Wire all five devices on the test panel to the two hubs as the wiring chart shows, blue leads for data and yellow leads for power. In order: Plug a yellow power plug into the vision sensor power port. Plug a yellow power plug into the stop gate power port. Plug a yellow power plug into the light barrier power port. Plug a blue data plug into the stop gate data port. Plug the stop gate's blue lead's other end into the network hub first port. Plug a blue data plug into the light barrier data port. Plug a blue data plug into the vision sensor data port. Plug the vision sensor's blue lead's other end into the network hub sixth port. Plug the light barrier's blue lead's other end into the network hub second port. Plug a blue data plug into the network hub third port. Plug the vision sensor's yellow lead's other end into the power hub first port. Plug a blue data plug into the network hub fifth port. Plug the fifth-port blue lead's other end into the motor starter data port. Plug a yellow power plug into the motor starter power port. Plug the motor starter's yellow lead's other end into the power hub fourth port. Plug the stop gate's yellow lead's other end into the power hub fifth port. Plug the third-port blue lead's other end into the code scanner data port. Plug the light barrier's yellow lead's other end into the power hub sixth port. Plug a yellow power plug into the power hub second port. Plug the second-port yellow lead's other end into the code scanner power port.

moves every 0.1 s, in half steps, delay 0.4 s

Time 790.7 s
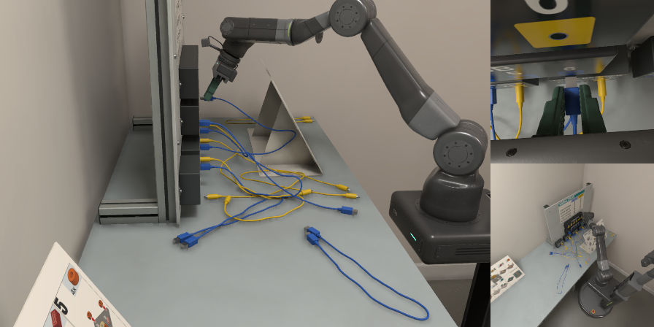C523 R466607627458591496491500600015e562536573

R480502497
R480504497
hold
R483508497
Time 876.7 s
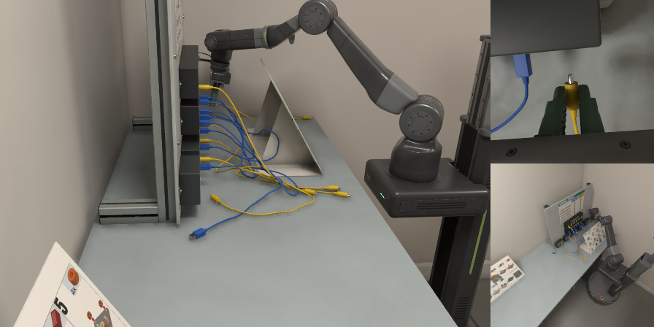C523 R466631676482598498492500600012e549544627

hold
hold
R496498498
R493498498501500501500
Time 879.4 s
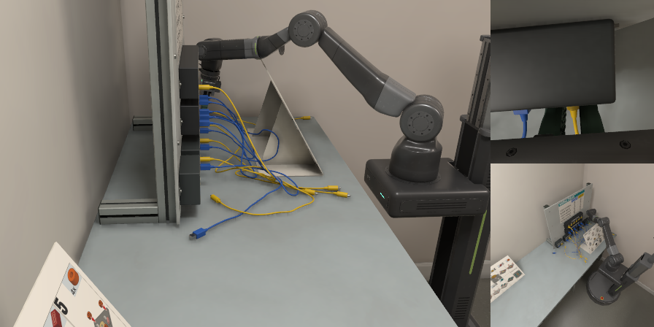C523 R459635676483598498491500600027e544550628

R524450502501504499500
R544442509500522492500
R559446516499540484500
R570456522498556480500
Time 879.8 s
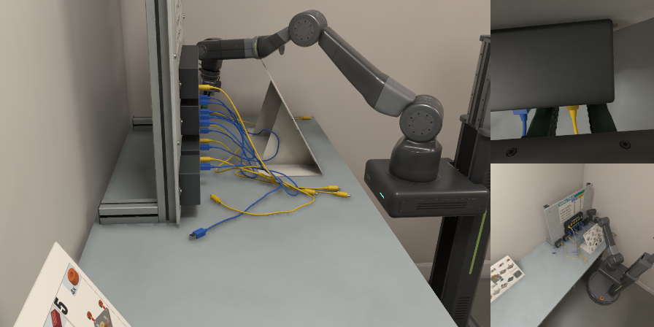C523 R460633676483598498491500600027e545549627

R577464524495566477533
R578470522492570477500
R581474523491572481500
R583476521491572484500
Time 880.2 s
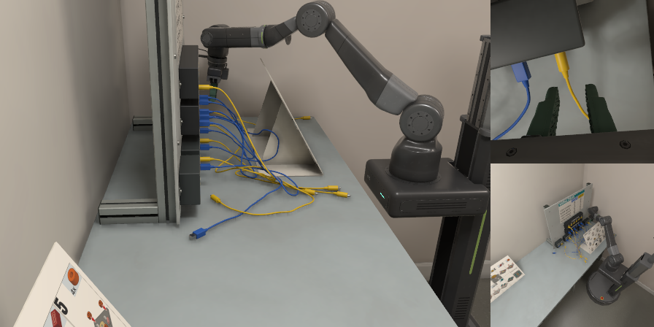C523 R471622679492600501518500598027e550542627

R583478521491572487500
R581484520492572491500
R583488518493572496500
R584490517496572498500
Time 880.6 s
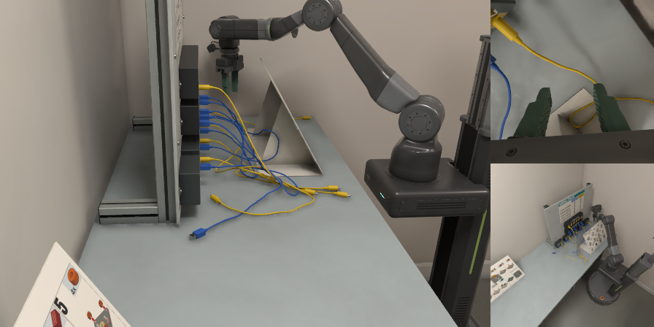C523 R486617684504600496561501579055e554539630

R583496516500570500500
R582502511506570500500
R580506510507572499500
R582510508510574499500
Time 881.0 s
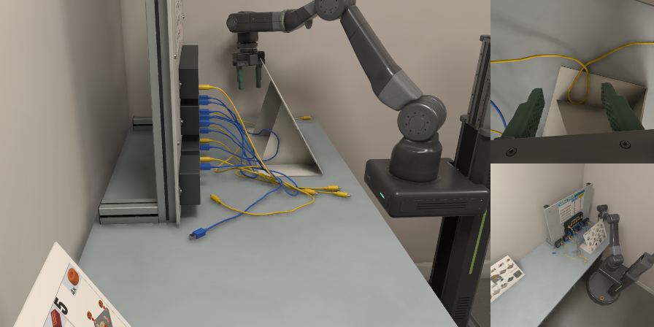C523 R504614688505599487593500537060e564532633

R580516507513574496500
R579520505516574493500
R579522508516574491500
R577526512513574488500
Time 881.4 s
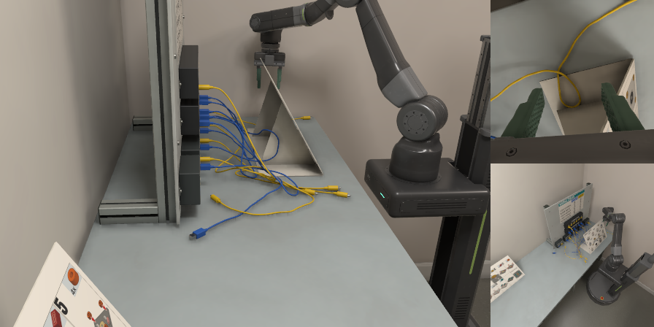C523 R521615691499599490599500483060e577522632

R574530518512574486500
R570534531510572485500
R565538538510568485500
R553552536507556488500
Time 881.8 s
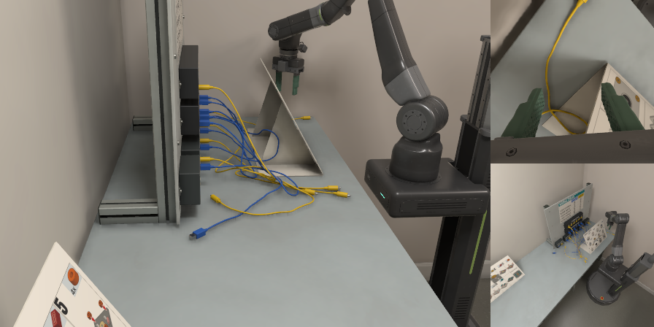C523 R540621694503600502570499428060e587515629

R540562528503540492500
R526562516500520494500
R515554505500506497500
R507532499
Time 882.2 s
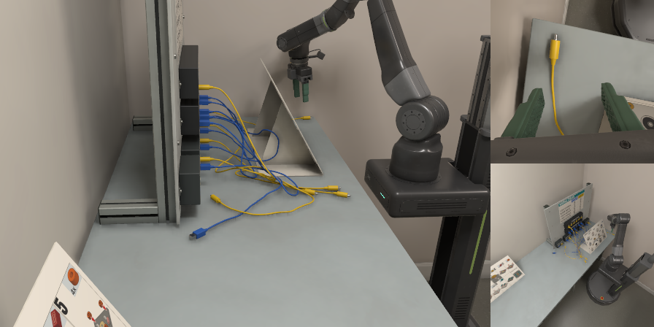C523 R553630701514599504527500404060e586519635

hold
R501498499
hold
R501502499
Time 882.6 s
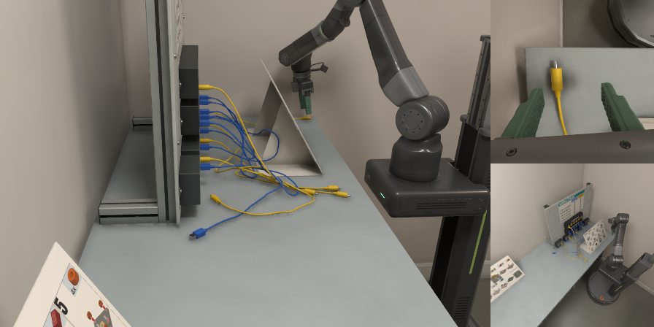C523 R557641704518598502518499402060e582524641

R507516499501504501500
R513532499501508501500
R511536500
R507530499500502500500
R504516499
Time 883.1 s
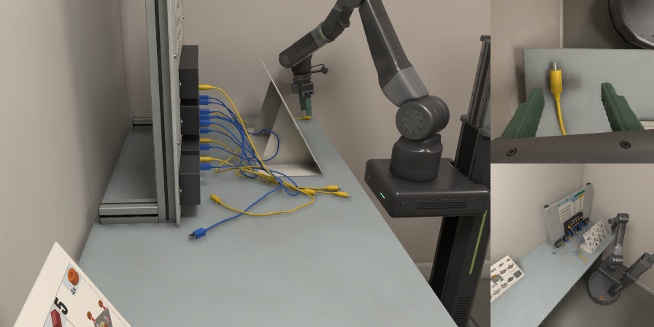C523 R557642704517598503518499402060e582524642

R503504497
hold
R501498499500500500460
R501498499500500500460
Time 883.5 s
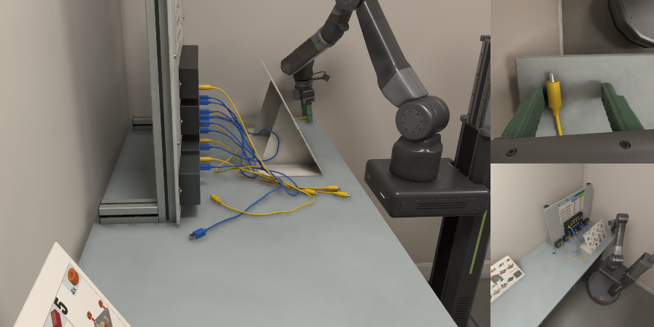C523 R559649704517599502515500401060e581527644

R501500499500500500460
hold
R500498497500500500460
R500498497500500500463
hold
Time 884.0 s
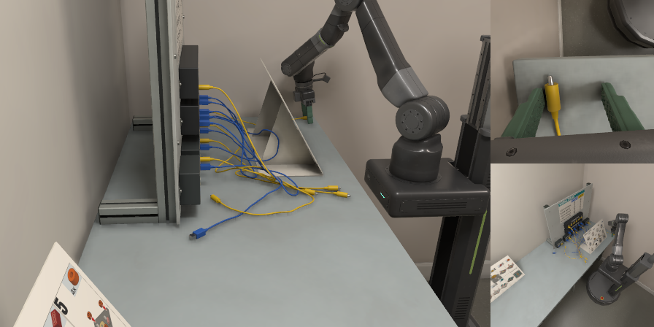C523 R560649704517599502515500401060e581527645

hold
hold
hold
hold
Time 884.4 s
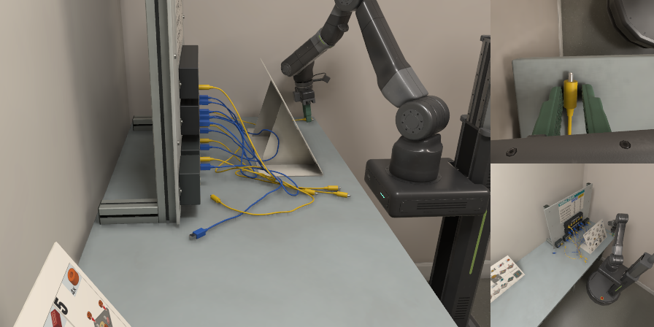C523 R559650704517598502515500401020e580527645

hold
R500472497500496500500
R497442494500492500500
R495418491500488500500
R493408490500484500500
R492400491500480500500
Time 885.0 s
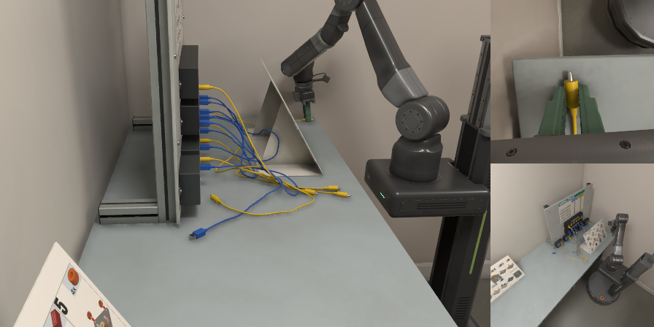C523 R559649704517598502515499401012e581526644

R489396491500478500500
R485392490500474500500
R483390488500472500500
R481386488499468499500
